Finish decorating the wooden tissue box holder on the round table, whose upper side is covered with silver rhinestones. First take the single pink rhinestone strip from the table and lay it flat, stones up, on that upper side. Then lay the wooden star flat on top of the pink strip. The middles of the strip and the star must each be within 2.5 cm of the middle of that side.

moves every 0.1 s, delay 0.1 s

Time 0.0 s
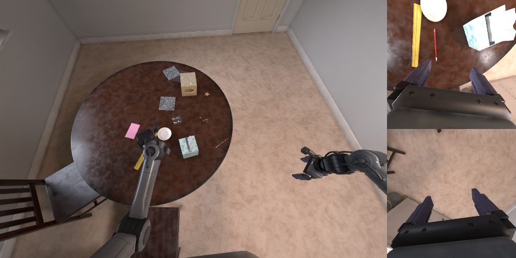C566 R635694279498600507561495579094e645593208 L449709305508600504595494471094e447653215

hold
B502502500
B509506500
B518513500
B526519500
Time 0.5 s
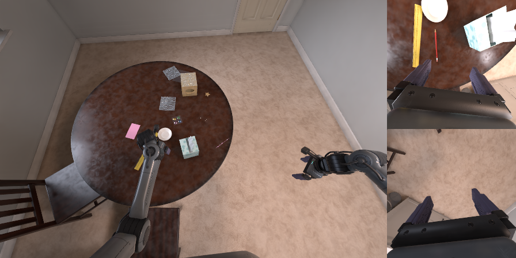C566 R635694279498600507561495579094e646593207 L450709305508600504595494471094e448652214

B534525500
B540530500
B545534500
B549536500
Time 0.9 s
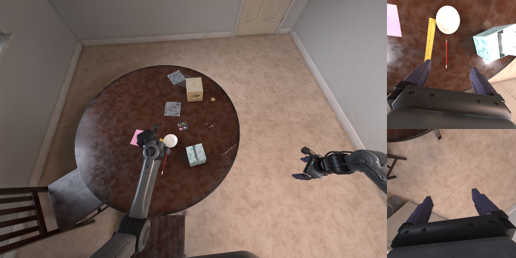C566 R635694279498600507561495579094e647594206 L449709305507600504595494471094e450653213

B552538500
B553538500
B553538500
B551537500
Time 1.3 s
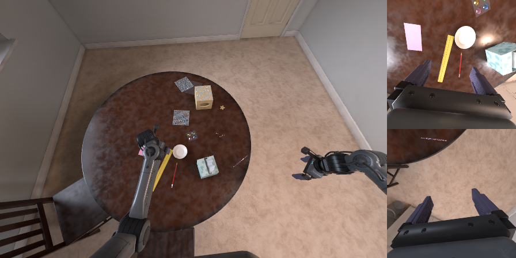C566 R635694279498600507561495579094e648594205 L449709305507600504595494471094e450653213

B547535500
B542531500
B536526500
B529521501
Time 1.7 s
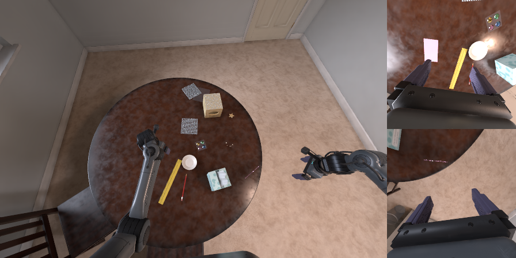C566 R634694279498600507561495579094e647594206 L449709305507600504595494471094e449653213

B521516501
B513510500
hold
hold
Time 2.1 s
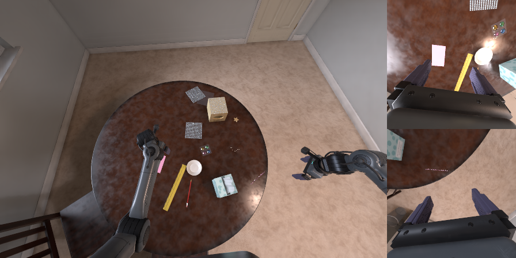C566 R634694279498600507561495579094e645593208 L449709305508600504595494471094e448653215

hold
hold
hold
hold
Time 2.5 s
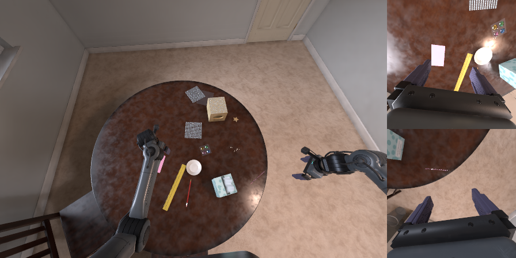C566 R635694279498600507561495579094e645593208 L449709305508600504595494471094e447653215

R499508505504505501500
R498517510508511503490
R497525513512517504500
R498530517515522504479
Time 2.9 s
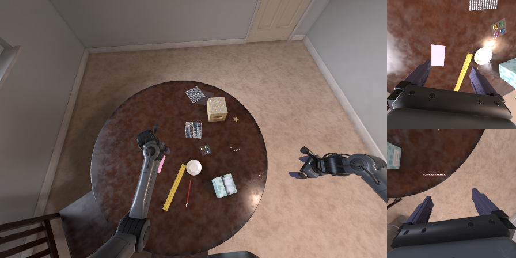C566 R634699282496599516569491572094e644597206 L449709305507600504595494471094e447653215

R498533516516525505500
R499532514516527505469
R499532510515528504500e469541475
R498532506513528503487e466540478
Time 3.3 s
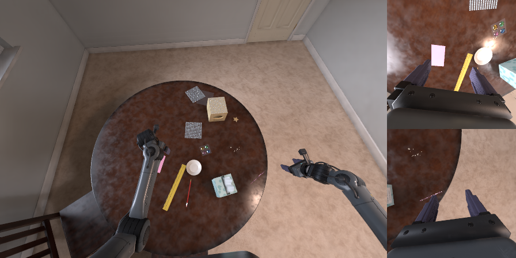C566 R633713289500592538592485537063e636612196 L449709305508600504595494471094e447653215

R497532502511528503500e464537481
R495531498510528503490
R491532493509528503500
R488532490508528503490
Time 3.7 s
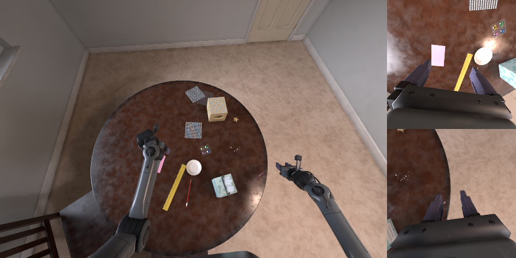C566 R631727289514586550599488494042e621629188 L449709305508600504595494471094e447653215

R483532486506528503500
R478531483505528503500e452527494
R473530479504528503500e449525495
R468528477502527503500
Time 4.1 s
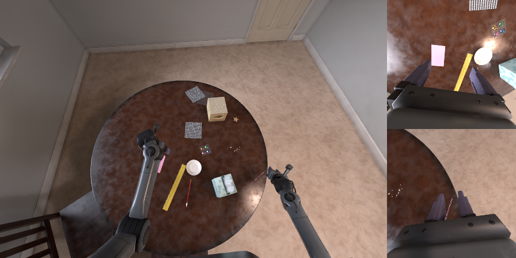C566 R623741283530583548588495453032e602641184 L449709305508600504595494471094e447653215

R465525476501525503500
R464520478500523503500
R470515482499518502500
R478510488500511501500
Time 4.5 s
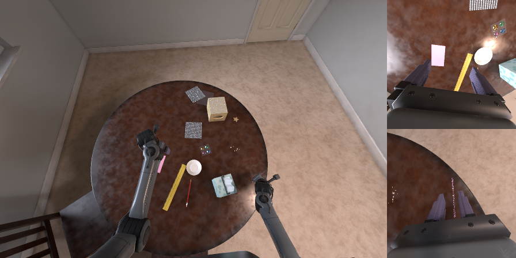C566 R608751273541584535566500425032e583648183 L449709305507600504595494471094e447653215

R489504494500506501500
hold
hold
hold
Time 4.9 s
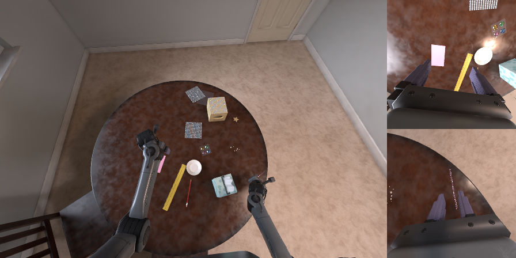C566 R604753270543585532560500420032e577650184 L449709305508600504595494471094e447653215

R508508504
R517515509500499500500
R521520512e503506524
R520523511
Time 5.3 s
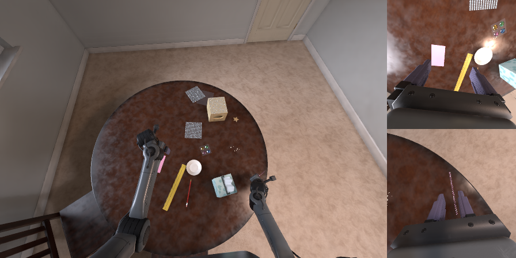C566 R609757273542584533561500420032e578650188 L449709305508600504595494471094e447653215

R512521508
R507515504
R502511500
R500507500
